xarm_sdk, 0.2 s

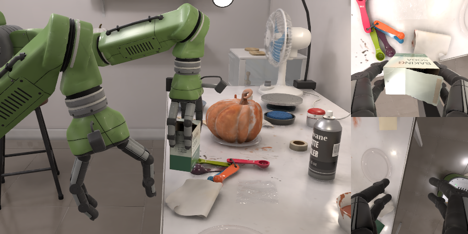R 533 -236 881, 27 -2 -96, -93 -25 -26, 79, tips 18 -48 147, 18 47 147, -18 48 147, -18 -48 146. L 651 51 881, -1 0 -100, -28 -96 0, 81, tips 18 51 147, 18 -46 147, -18 -46 147, -18 51 146. Camera 617 -775 1187, 1 95 -30, 100 -1 0
right.set_servo_cartesian([532.9, -235.7, 880.9, -164.9, -4.7, -76.4])
right.set_gripper_position(535)
right.move_thumb(18.3, -47.8, 146.8)
right.move_index(18.4, 47.5, 147.0)
right.move_middle(-18.4, 47.7, 147.1)
right.move_ring(-18.4, -47.7, 146.3)
left.set_servo_cartesian([651.1, 51.1, 881.0, -179.9, 0.4, -16.5])
left.set_gripper_position(548)
left.move_thumb(18.4, 51.3, 147.3)
left.move_index(18.4, -46.1, 146.5)
left.move_middle(-18.4, -46.3, 146.5)
left.move_ring(-18.4, 50.5, 146.4)

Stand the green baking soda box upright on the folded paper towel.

right.set_servo_cartesian([532.8, -235.7, 881.0, -164.9, -4.7, -76.4])
right.set_gripper_position(537)
right.move_thumb(18.3, -48.0, 146.8)
right.move_index(18.4, 47.8, 147.0)
right.move_middle(-18.4, 48.0, 147.1)
right.move_ring(-18.4, -48.5, 147.1)
left.set_servo_cartesian([654.1, 1.5, 879.5, -180.2, -0.2, -21.9])
left.set_gripper_position(447)
left.move_thumb(18.4, 41.6, 147.4)
left.move_index(18.4, -26.4, 144.5)
left.move_middle(-18.4, -26.5, 144.5)
left.move_ring(-18.4, 26.7, 145.2)
